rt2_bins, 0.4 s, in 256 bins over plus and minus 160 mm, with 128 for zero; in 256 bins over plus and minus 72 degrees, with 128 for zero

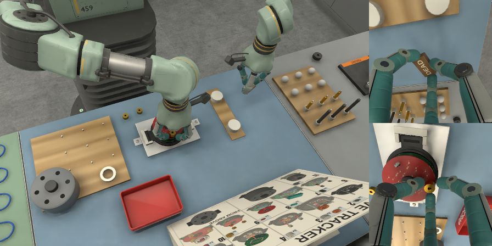R 525 70 61, 0 0 -100, 91 -42 0, 23, tips 0 -19 146, 17 10 147, -17 10 146. L 454 357 80, 0 0 -100, -94 -35 -1, 27, tips 0 7 146, 26 -12 148, -26 -11 148. Base. Camera 845 -93 721, -44 27 -86, 40 91 8

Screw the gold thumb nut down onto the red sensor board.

0 128 127 128 128 127 96 237 128 132 127 123 125 126 133 125 126 128 128 128 128 128 128 235 128 128 128 128 128 128 128 128 128 128 128 128
